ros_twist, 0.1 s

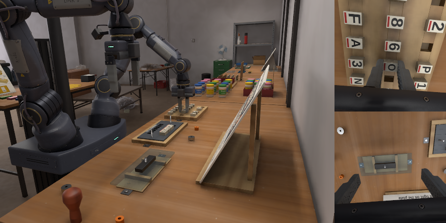R 422 -215 255, 0 0 -100, 0 100 0, 110. L 414 334 36, 0 0 -100, 100 -2 0, 24. Base. Camera 799 -828 361, -37 89 -26, 93 37 -4

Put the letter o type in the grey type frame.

right_twist: {linear: {x: 0.000, y: 0.000, z: 0.000}, angular: {x: 0.00, y: 0.00, z: 0.00}}
right_gripper: {position: 0.110}
left_twist: {linear: {x: 0.001, y: -0.056, z: 0.143}, angular: {x: 0.00, y: 0.00, z: 0.00}}
left_gripper: {position: 0.013}
cmd_vel: {linear: {x: 0.000, y: 0.000}, angular: {z: 0.00}}
